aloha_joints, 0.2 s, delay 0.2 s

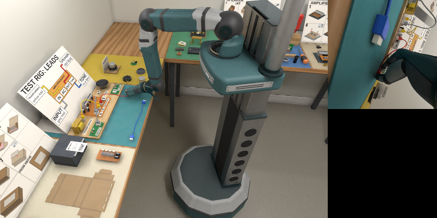R joints 31 88 102 -76 -71, 489 -292 812, 26 -82 -50, 95 30 0, 3, tips 16 33 124, 16 58 126, 7 44 70. Torso joints 829. Base. Camera 425 836 1711, -9 -72 -69, -99 14 -2
[0.546, 1.539, 1.779, -1.332, -1.235, 0.03, 0.016, 0.033, 0.124, 0.016, 0.058, 0.126, 0.007, 0.044, 0.070, 0.829, 0.000, 0.000, 0.000]

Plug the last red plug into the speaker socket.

[0.523, 1.404, 1.872, -1.257, -1.106, 0.00, 0.016, 0.038, 0.123, 0.017, 0.053, 0.124, 0.007, 0.044, 0.068, 0.830, 0.000, 0.000, 0.000]
